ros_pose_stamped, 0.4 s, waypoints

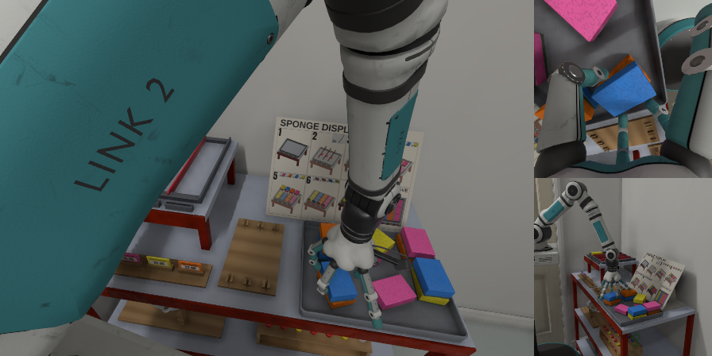R 461 -241 69, 0 0 -100, -40 92 0, 78, tips 0 -47 146, 113 -36 129, 27 38 147, -28 38 146, -113 -37 129. Base. Camera 99 -156 596, 76 20 -62, 29 -96 5
pose: {position: {x: 0.4607, y: -0.2415, z: 0.0685}, orientation: {x: 0.205, y: -0.979, z: -0.002, w: 0.001}}
gripper: {position: 0.0781}
thumb: {thumb_x: 0.0000, thumb_y: -0.0469, thumb_z: 0.1465}
index: {index_x: 0.1126, index_y: -0.0363, index_z: 0.1290}
middle: {middle_x: 0.0272, middle_y: 0.0383, middle_z: 0.1468}
ring: {ring_x: -0.0277, ring_y: 0.0383, ring_z: 0.1463}
little: {little_x: -0.1128, little_y: -0.0367, little_z: 0.1290}
base: {forward: 0.0000, left: 0.0000, turn_left: 0.000}

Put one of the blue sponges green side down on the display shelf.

pose: {position: {x: 0.4578, y: -0.2398, z: 0.0662}, orientation: {x: 0.204, y: -0.979, z: -0.002, w: 0.001}}
gripper: {position: 0.0726}
thumb: {thumb_x: 0.0000, thumb_y: -0.0439, thumb_z: 0.1465}
index: {index_x: 0.1120, index_y: -0.0365, index_z: 0.1296}
middle: {middle_x: 0.0262, middle_y: 0.0353, middle_z: 0.1468}
ring: {ring_x: -0.0267, ring_y: 0.0363, ring_z: 0.1463}
little: {little_x: -0.1125, little_y: -0.0360, little_z: 0.1293}
base: {forward: 0.0001, left: 0.0001, turn_left: 0.000}
